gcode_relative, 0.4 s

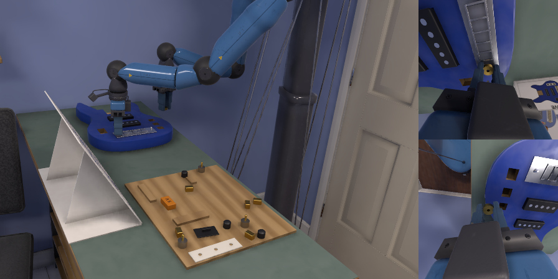R 393 -126 110, 0 0 -100, 79 62 0, 24. L 578 27 69, 0 0 -100, 1 100 0, 22. Base. Camera 553 1440 652, -20 -90 -40, -98 19 7

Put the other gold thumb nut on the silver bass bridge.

T1 G91 G1 X0.0 Y0.0 Z0.0 A0.0 B0.0 C0.0 S9.3
T2 G91 G1 X0.0 Y0.0 Z0.0 A0.0 B0.0 C-4.4 S33.2
